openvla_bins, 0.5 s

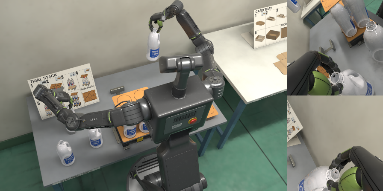R 70 -403 1723, -8 63 77, -82 -48 31, 20, tips 15 28 124, 24 63 126, 6 63 125, -10 43 56, -22 42 51. L -471 74 1715, -4 61 79, -89 34 -31, 20, tips 15 -30 124, 24 -65 125, 6 -65 125, -10 -40 60, -21 -40 54. Base. Camera 1684, 4 -61 -79

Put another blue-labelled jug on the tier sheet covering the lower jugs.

128 128 128 128 128 128 13 128 128 128 128 128 128 128 128 128 128 128 128 128 128 128 128 115 110 128 128 128 14 128 128 128 128 128 128 128 128 128 127 127 126 127 127 126 128 128 128
